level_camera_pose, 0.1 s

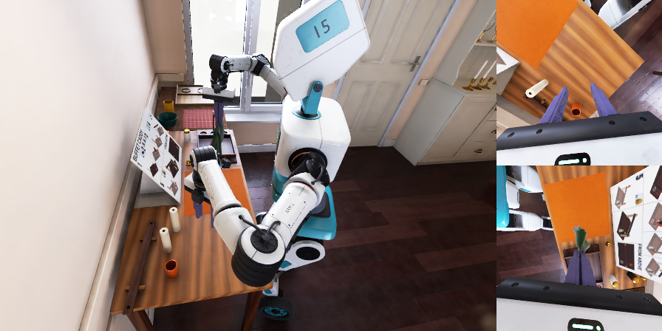R -84 547 936, 0 100 0, -99 0 14, 3. L -82 658 497, 0 100 0, 84 0 -54, 55. Base. Camera 837, 6 64 77, 100 -9 0
R479637484500600500401500514003 L480665374500600500584500446055 B500500500

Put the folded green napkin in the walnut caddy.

R478636490500600501410499543004
